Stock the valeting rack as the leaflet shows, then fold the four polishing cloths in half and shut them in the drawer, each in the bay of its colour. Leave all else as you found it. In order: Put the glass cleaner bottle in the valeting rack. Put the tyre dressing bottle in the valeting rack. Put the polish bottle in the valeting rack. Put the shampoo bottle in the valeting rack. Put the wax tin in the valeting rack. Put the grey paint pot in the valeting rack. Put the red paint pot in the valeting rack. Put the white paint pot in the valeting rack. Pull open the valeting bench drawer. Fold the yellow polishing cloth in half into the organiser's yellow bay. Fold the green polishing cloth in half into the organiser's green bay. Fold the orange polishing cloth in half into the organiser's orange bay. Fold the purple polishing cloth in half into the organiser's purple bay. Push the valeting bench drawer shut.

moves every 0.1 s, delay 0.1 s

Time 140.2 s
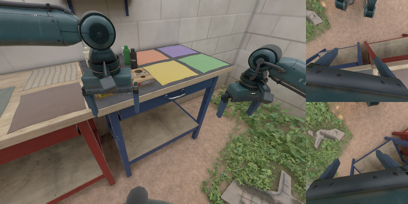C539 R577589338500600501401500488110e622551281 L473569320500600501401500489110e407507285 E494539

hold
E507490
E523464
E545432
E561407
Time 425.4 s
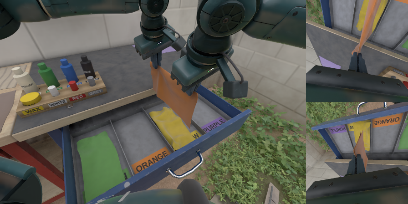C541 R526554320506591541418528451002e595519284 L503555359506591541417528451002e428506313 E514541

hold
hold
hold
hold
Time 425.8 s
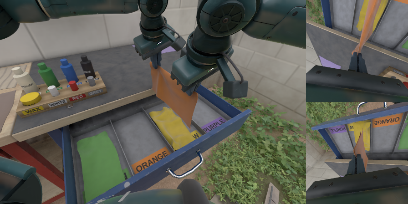C541 R526554320506591541418528451002e594519284 L503555358507591541417528451002e428506313 E514541

hold
hold
hold
hold
R500506499500500499500 L501506499
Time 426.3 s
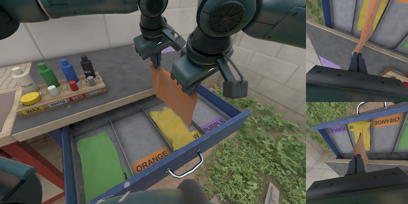C541 R526554320506591541418528451002e594519284 L503555359507591541417528451002e428506313 E514541

R501514499501500498500 L501513498501500498500
R502522499501500497500 L502521498501500497500
R503525499501500496500 L503525498502500496500
R504527499501500495500 L505528497502501496500
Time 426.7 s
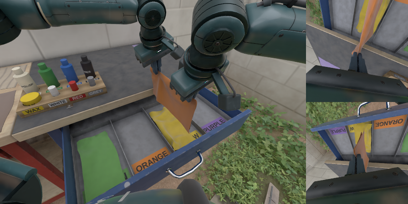C541 R527561320510590542419531451002e595521285 L503561358509590542418531452002e427509314 E514541

R504526499502500496500 L504527498501501495500e495511503
R503526498502500496500 L502527499501500495500e495509502
R502527498502500496500 L501526499502500496500
R500527498502500496500 L500527499502500496500
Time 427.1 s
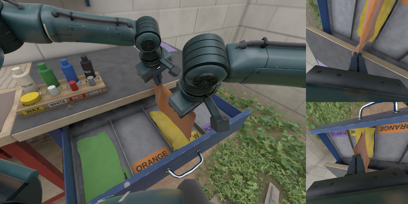C541 R528573319515588544421538452002e594525286 L505573357515588544420537453002e424513315 E514541

R499526499502500495500 L499527499503500495500
R498525499503500495500 L497528499503500495500
R497525499503500496500 L496527498502500496500
R493523498501500498500e490507506 L493524497
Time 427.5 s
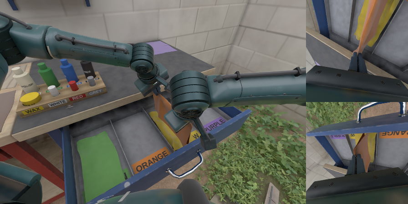C541 R528584319521585548424545454002e591530288 L504585357521585547423544455002e421520316 E514541

R488521496 L488522496500500500500e491506498
R483518494499500502500 L482518494499500502500e490505497
R479517493498500504500 L479515493498500503500e488505496
R478516493497500504500 L477515492498500504500
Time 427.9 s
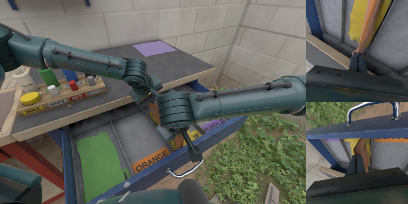C541 R522593317520586547423544454002e585534291 L498594354520586547422543454002e417524316 E514541

R478517493497500504500 L477515492498500504500
R479516492498500504500 L478515491497500504500
R479516492498500505500 L478515491497500505500
R478515490498500505500 L478515490497500505500
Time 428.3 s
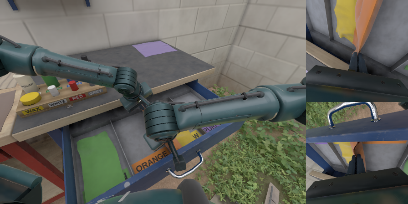C541 R513600314515588544421538452002e579540294 L489600351515589544420537453002e411526314 E514541

R478515489497500505500 L479516490497500505500
R477515490497500505500 L478516490497500505500
R478515491497500505500 L478515490498500505500e489501494
R478514490498500505500 L478515490498500505500
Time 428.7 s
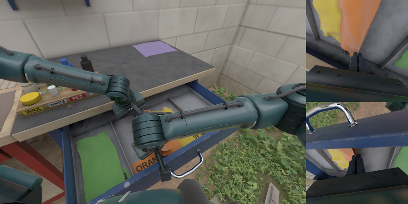C541 R503606309509591540418530451002e573546295 L479607346509591540417529452002e407529311 E514541

R478514488497500505500 L479515489497500505500
R478513487497499506500 L478515486496500506500
R478512487497499506500 L478513486496500506500
R482509489497500505500 L483509489497500505500e491510495
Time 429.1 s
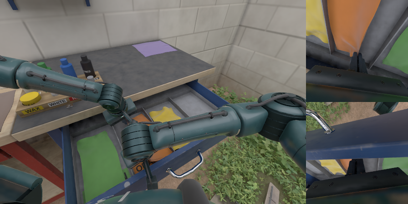C541 R493612304501593536416521449002e567551295 L470613341502593536415520451002e403530309 E514541

R488506493498500503500 L488506494498499504500e494510497
R494503496499500502500 L494504498
hold
L500500500
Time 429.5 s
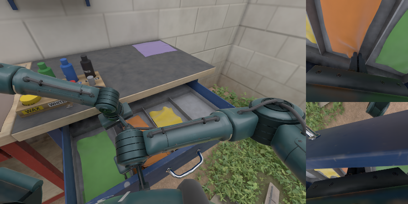C541 R489614301498594534415516449002e564555295 L465615339497594534415515450002e400533307 E514541

hold
R500500500500500500517 L500500500500501500518
R499499500 L500498500
R499498500 L500497499500500500500
R499497499499500501500 L499496499
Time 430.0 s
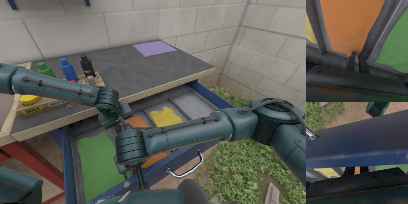C541 R489614301498594534415516449018e564555295 L465615339497594534415515450016e399533307 E514541

R499497498 L499495499499500501500
R498497498499500501500 L498495499
R497496498 L498494499
R498494499500500501500 L498494498500500501500
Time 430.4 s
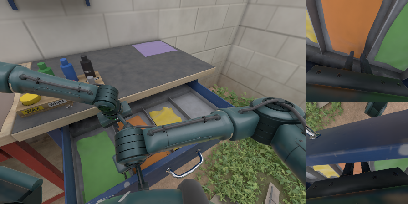C541 R488613301496594533415514449019e564555295 L465613338497594533415514450020e399532307 E514541

R499491500500500502500e503492501 L498493498499500502500
R500489500e502492501 L498491498
R499487499 L498488499
R498485498499500501500 L498484499500500501500
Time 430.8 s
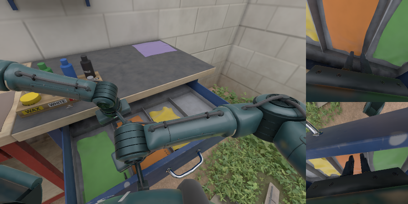C541 R487608300495594532415513449019e564552296 L464609337495595532414512450020e398530305 E514541

R499482499 L499481500499500502500
R501479499499500501500 L500478500
R501475499 L502476500
R502472501499500501500 L505473501500500501500e502486499
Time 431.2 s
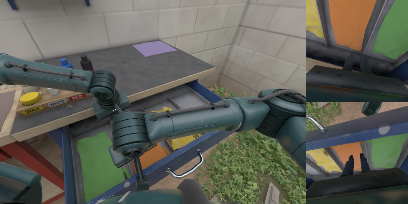C541 R487600300493595531415511449019e565549296 L464601337493595531414511450020e397528304 E514541

R504470504 L507471503499500502500e508483502
R508470507 L509468505e509482502
R510470508500500501500 L511467507
R511470507499500501500 L512469507499500501500
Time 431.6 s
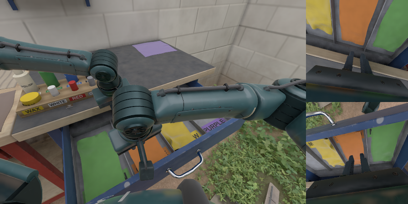C541 R490588302492595531415510449019e567544296 L467588339492595530414509450020e400521305 E514541

R512471506499500501500 L511471508
R510474506 L510475507
R509479505 L509479506
R506484505 L506485504
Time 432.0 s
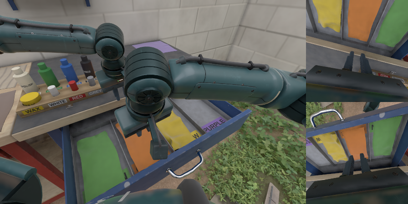C541 R495575304491595530415508448019e573537295 L472575342491595529414507450020e405515306 E514541

R505489504 L505491503
R503494502 L502496501
hold
L500500500
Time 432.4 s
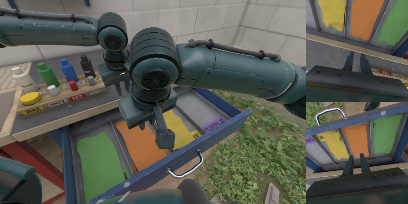C541 R496572305491595530415508449019e574536295 L473572343491595530414508450020e406514307 E514541

R500500500
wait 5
B500500496
B500500483
L501500500 B499499466
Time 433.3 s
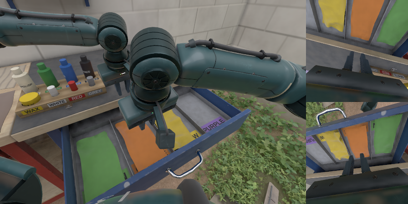C541 R496572305491595530415508449019e574536295 L473572343491595530414508450020e406514306 E514541

L501500500500500501500 B498499450
R500500500500500501500 B498498440
R500500500 B498498435
B498499437
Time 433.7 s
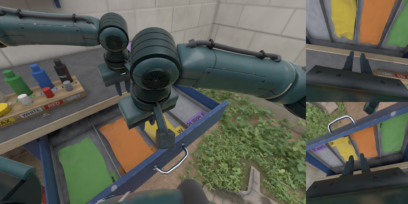C541 R496572306490595530415508449019e572536297 L473572343490595530414507450020e405514305 E514541

B498499445
B499499458
B499499474
B500500488
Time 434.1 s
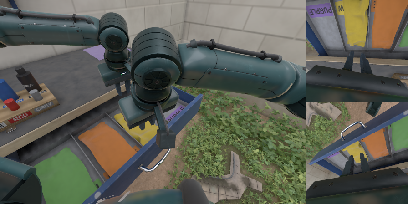C541 R496572306490595530415507448019e573536295 L473572343490595530414507450020e406514306 E514541

B500502488
B501503476
B502504460
B502505446
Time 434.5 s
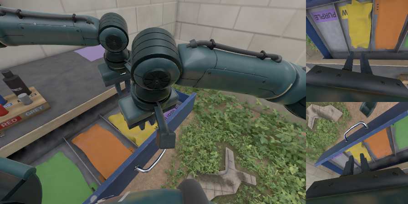C541 R496572306490595530415507449019e574536296 L473572343490595530414507450020e406514305 E514541

B502507436
L500500500 B502508430
B503508428
B503507429
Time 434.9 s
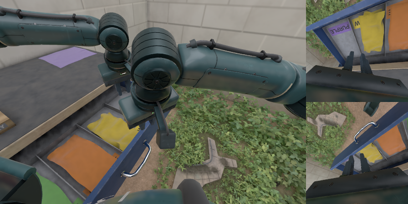C541 R496572306490595530415507449019e573536297 L473572343490595530414507450020e405514304 E514541

B502507434
B502506442
B502505452
B501503465
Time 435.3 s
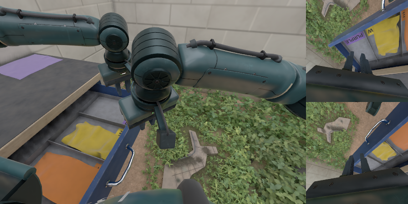C541 R496572306490595530415507449019e573536296 L473572343490595530414507450020e406514305 E514541

B500502480
hold
hold
hold
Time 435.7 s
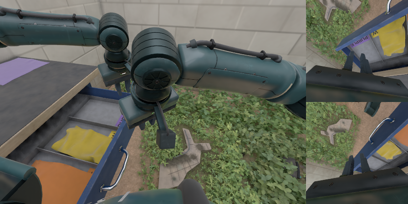C541 R496572305490595530415507448019e575536295 L473572343490595530414507450020e407514307 E514541

hold
E501500
E516497
E544492
E578487
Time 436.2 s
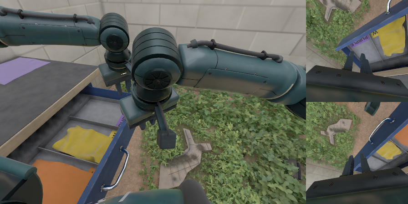C541 R497572306491595530414507450019e575536294 L475572343491595530413507451020e408514308 E515541

E605482
E617480
E610481
E585485
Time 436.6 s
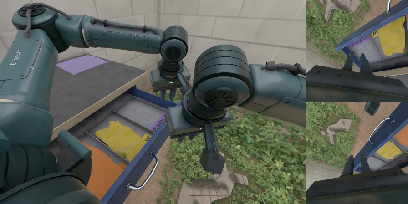C538 R527573301503595531401507486019e595538261 L520574344503595531401507487020e445515337 E537537

E551491
hold
hold
hold
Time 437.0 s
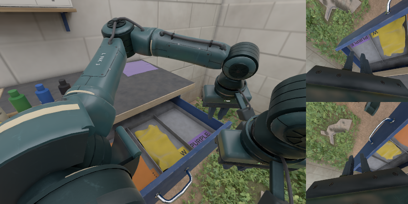C535 R547574290511595529401507515019e600539232 L553575333511595529402507516020e479517348 E554534

hold
hold
hold
L493500511501500500517
L486500523502500501500
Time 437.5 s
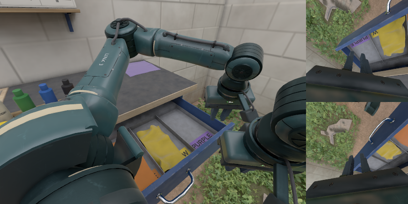C535 R547574290512595529401507516019e600539231 L553575335512595530402507517021e478517349 E554534

L477499532502499501500
L472498537503499501500
L470498540504499501500e462511502
L471499542504500501500e463512500
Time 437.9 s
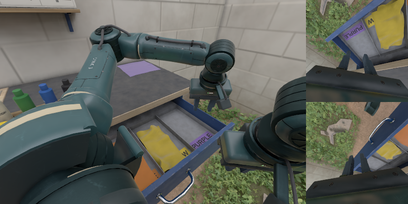C535 R548574290512595529401507516019e600539231 L543575347510594533401505516037e468521350 E554534

L471499543504500501500e465515499
L471499543504499501500e468514497
L469498542504499501500
L468499541504499501500
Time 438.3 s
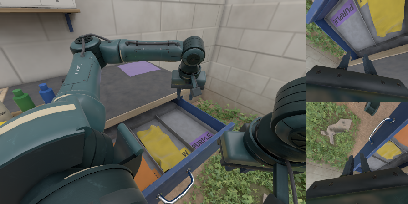C535 R548574290512595529401507515019e600539231 L529574368509592538401503516037e450528349 E554534

L468499543504499501500
L470499543504499501500
L470499543504499501500
L470500543504500501500
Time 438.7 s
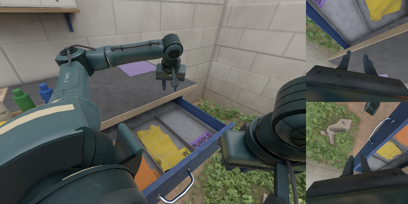C535 R548574290512595529401507516019e600539231 L517573384507590543401501515037e441534347 E554534

L471502542504500500500
L472503541505500499500
L472504541506500499500
L471504541505500500500
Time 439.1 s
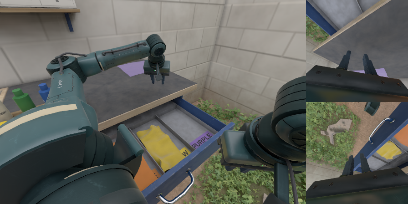C535 R548574290512595529401507516019e600539231 L504574402508587548401500515037e435539344 E554534

L472503542505499500500
L473502543505499499500
L472502544506500499500
L472501544506500499500
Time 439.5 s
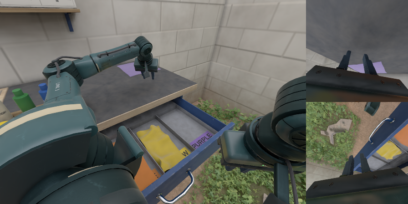C535 R548574290512595529401507516019e600539231 L492576420508584554401500515037e432542342 E554534

L473502543505500499500
L474503542505500499500
L473503541505500499500e510494505
L473502541505500499500e513491506
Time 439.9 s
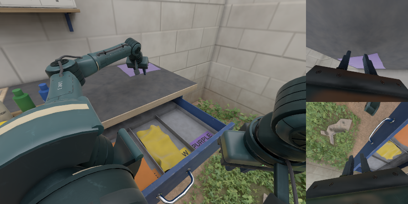C535 R548574290512595529401507515019e600539231 L478578441509579560401500515037e434541344 E554534

L474505541505500499500e519489508
L474511540
L479510533503500500500
L487508522503500500500
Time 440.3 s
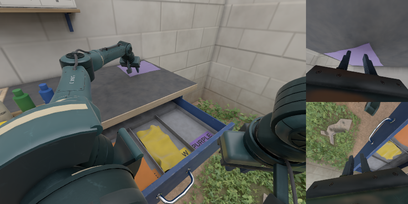C535 R548574290512595529401507516019e600539231 L467581456510576564401500515037e442538347 E554534

L495504511
L499501504
hold
hold
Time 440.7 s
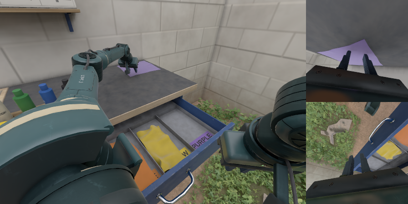C535 R548574290512595529401507516019e600539231 L465582460510575565401500515037e448538350 E554534

L500503502
L499505505501500500500
L499506505
L499505503
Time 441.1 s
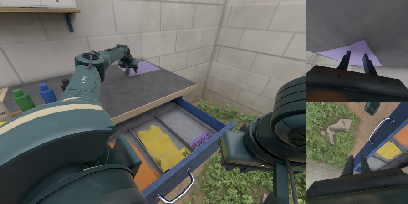C535 R548574290512595529401507516019e600539231 L465584461510575566401500515037e450539350 E554534

L499505502
L500505501
hold
L500504501
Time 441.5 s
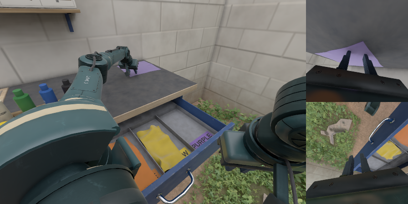C534 R548574290512595529401507516019e600539231 L464585462510574566401500515037e451540351 E554534

hold
hold
hold
L499504498499500500500
L499504494
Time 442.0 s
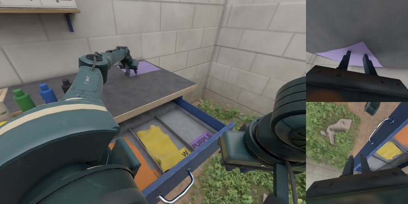C534 R548574290512595529401507516019e600539231 L464585462510574566401500515037e452540351 E554534

L498503490
L498504486498500501500
L498504485497500501500
L497504485
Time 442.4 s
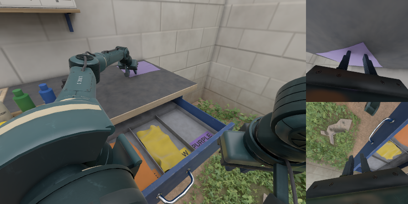C535 R548574290512595529401507516019e600539231 L464585458510574566401500515037e443539348 E554534

L497505485497500500500
L498505484
L498504484497500501500
L497504484
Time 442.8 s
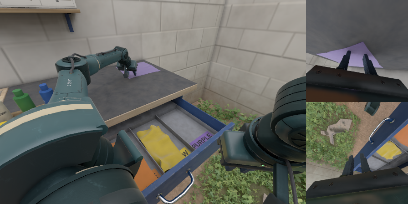C535 R548574290512595529401507516019e600539231 L464585453510575565401500515037e437541346 E554534

L496504485497500501500
L496504485
L496504485
L496504484497500501500
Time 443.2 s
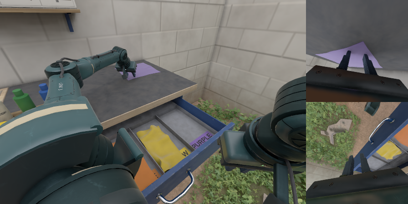C535 R548574290512595529401507516019e600539231 L463585447510577564401500515037e431543342 E554534

L496504484
L497504485
L498504485497500500500
L497504484
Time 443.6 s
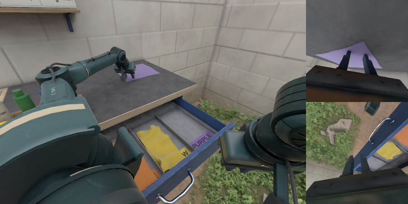C535 R548574290512595529401507516019e600539231 L462585441510577563401500515037e426546339 E554534

L497505484
L497505485498499501500
L497505486497499501500
L497505486
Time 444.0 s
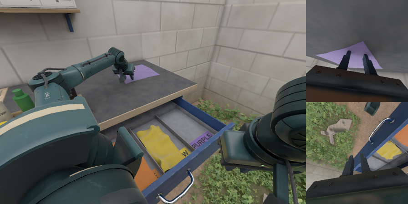C535 R548574290512595529401507516019e600539231 L462585436510578562401500515037e422549336 E554534

L497504485497500501500
L497504484497500501500
L497504484497500501500
L497505485497500501500
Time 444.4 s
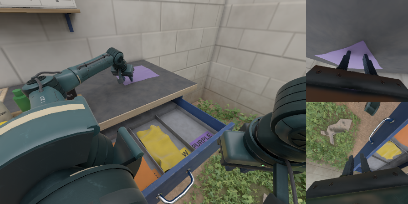C535 R548574290512595529401507516019e600539231 L461585430509579560401500515037e419551333 E554534

L498504485
L497504485497500500500
L496504485
L496503486497500501500
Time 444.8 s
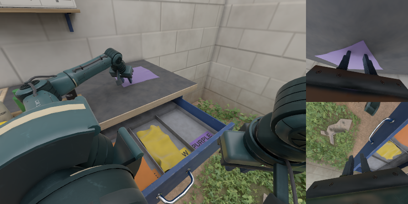C535 R548574290512595529401507516019e600539231 L460585424509581559401501515037e416553329 E554534

L496503488
L497504491
hold
L499504497
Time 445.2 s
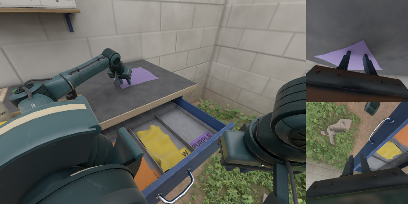C535 R548574290512595529401507516019e600539231 L460585420509581558401500515037e414554327 E554534

hold
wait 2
Le499494500
Le498488500
Le497486499
